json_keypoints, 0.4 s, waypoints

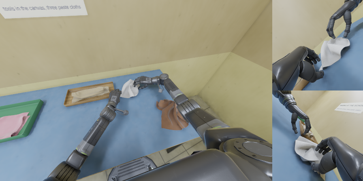R 607 -192 50, 31 51 -80, 22 79 58, 40, tips 15 20 124, 21 75 125, 4 75 125, -12 75 122, -28 77 109. L 562 -27 34, 61 -19 -77, -69 33 -64, 32, tips 15 -23 124, 21 -71 126, 4 -70 125, -12 -71 121, -28 -73 110. Base. Camera 80 -24 612, 65 -19 -74, -27 -96 1
{"right": {"points": [569.6, -252.6, 146.9, 600.6, -215.4, 33.1, 613.6, -168.5, 67.6], "thumb": [15.0, 19.8, 124.1], "index": [21.1, 74.6, 124.9], "middle": [4.3, 74.5, 124.9], "ring": [-12.2, 74.6, 122.1], "little": [-27.9, 76.8, 109.4]}, "left": {"points": [488.2, -3.5, 126.0, 543.8, -18.0, 17.5, 579.9, -35.1, 50.8], "thumb": [15.2, -23.4, 124.3], "index": [21.1, -70.5, 125.7], "middle": [4.0, -70.2, 125.3], "ring": [-12.3, -71.0, 121.3], "little": [-27.5, -73.1, 109.5]}, "base": [0.0, 0.0, 0.000]}

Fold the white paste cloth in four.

{"right": {"points": [571.4, -250.3, 130.6, 602.4, -213.4, 16.7, 615.5, -166.2, 51.4], "thumb": [15.1, 19.5, 124.2], "index": [21.1, 74.8, 125.0], "middle": [4.3, 74.4, 124.9], "ring": [-12.2, 74.4, 122.0], "little": [-27.9, 76.7, 109.4]}, "left": {"points": [501.7, -13.1, 116.5, 557.2, -27.5, 7.9, 593.5, -44.7, 41.3], "thumb": [15.1, -23.9, 124.3], "index": [21.0, -70.6, 125.7], "middle": [3.9, -70.5, 125.3], "little": [-27.5, -72.9, 109.5]}, "base": [0.0, 0.1, 0.000]}
